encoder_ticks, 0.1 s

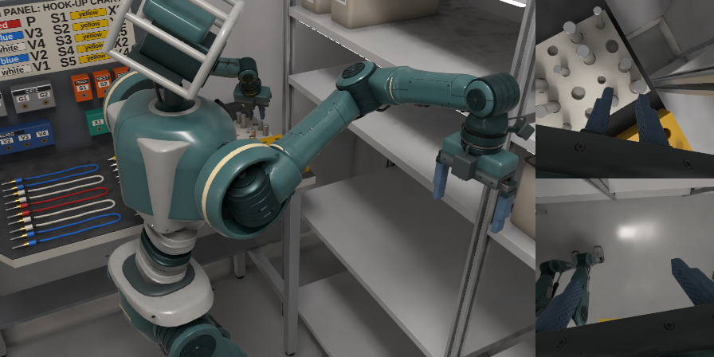R joints 112 -8 72 98 65 106 83, 317 -490 366, 0 0 -100, 0 -100 0, 110. L joints 91 65 -104 87 68 -65 -113, 546 467 97, 33 26 -91, 61 -79 0, 29. Torso joints 434. Base. Camera -423 -935 936, 49 68 -54, 81 -59 -1
3322,1957,2868,3162,2782,3258,2991,110,3080,2788,861,3035,2817,1309,764,29,434,0,0,2048

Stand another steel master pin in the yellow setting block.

3321,1956,2868,3163,2782,3257,2991,110,3076,2804,843,2953,2854,1365,672,39,435,0,0,2048
